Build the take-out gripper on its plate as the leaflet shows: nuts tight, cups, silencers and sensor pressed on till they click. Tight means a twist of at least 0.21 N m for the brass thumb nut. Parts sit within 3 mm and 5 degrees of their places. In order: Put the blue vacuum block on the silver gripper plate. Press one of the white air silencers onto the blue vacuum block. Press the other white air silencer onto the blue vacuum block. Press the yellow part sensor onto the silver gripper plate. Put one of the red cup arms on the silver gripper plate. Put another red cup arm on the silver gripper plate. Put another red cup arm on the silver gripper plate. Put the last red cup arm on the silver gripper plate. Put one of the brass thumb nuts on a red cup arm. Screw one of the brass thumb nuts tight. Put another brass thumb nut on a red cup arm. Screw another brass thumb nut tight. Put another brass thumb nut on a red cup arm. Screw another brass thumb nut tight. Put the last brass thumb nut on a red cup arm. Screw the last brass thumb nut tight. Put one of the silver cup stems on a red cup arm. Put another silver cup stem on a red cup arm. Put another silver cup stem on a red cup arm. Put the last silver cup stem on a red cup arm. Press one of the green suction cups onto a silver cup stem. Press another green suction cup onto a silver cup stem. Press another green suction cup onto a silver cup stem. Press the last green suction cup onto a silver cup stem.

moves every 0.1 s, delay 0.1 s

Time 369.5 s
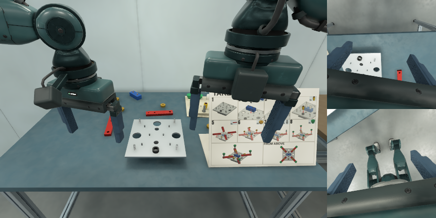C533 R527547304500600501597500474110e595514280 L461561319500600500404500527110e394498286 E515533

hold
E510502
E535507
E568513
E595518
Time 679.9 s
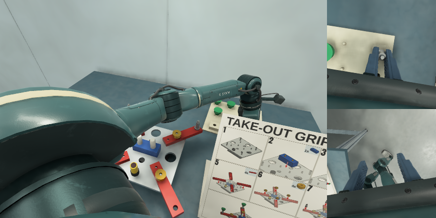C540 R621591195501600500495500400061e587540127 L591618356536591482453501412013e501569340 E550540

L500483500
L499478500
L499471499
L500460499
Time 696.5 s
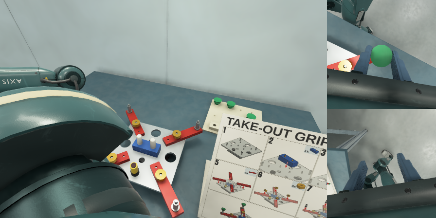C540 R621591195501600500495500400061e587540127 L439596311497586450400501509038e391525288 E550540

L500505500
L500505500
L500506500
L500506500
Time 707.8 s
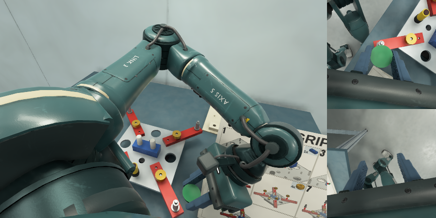C540 R621592195501600500495500400061e587541127 L511594289445584497497501600038e497532348 E550540

L482501499
L485500499
L490500499
L495500500
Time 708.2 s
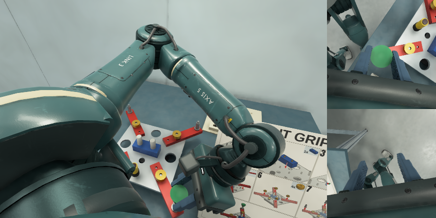C540 R621592195501600500495500400061e587541127 L505595288445584497497501600038e493532349 E550540

hold
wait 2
L500501500
L500503500
L500505500
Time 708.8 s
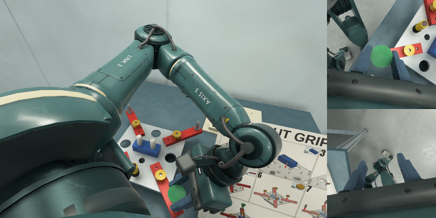C540 R621592195501600500495500400061e587541127 L504595289445583497496501600038e493533350 E550540

L500505499
L500505499
L501506500
L501505501
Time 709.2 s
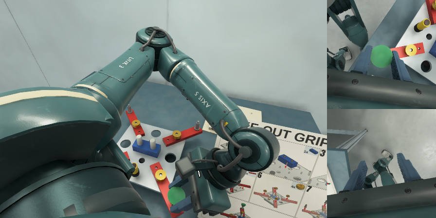C540 R621592195501600500495500400061e587541127 L504597288445583497496501600038e493534350 E550540

L500505500
L500505500
L500506500
L500506500
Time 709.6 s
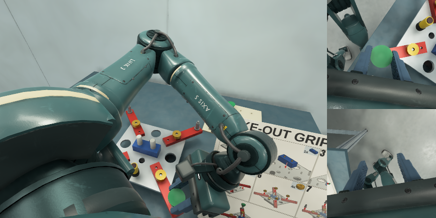C540 R621592195501600500495500400061e587541127 L505600289445583497496501600038e494536350 E550540

L500505500
L499505500
L500500500500500500500
hold
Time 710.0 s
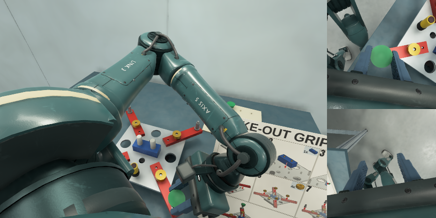C540 R621592195501600500495500400061e587541127 L505600288445583497496501600038e494536350 E550540

hold
hold
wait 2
L499500501501500499517
L499499501
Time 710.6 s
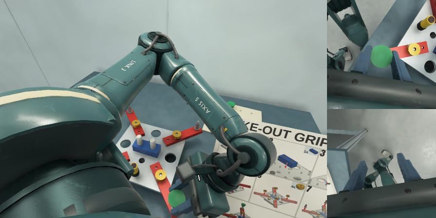C540 R621592195501600500495500400061e587541127 L505600288445583497496501600038e494536350 E550540

L499496501
L500491500
L500486500
L500483501
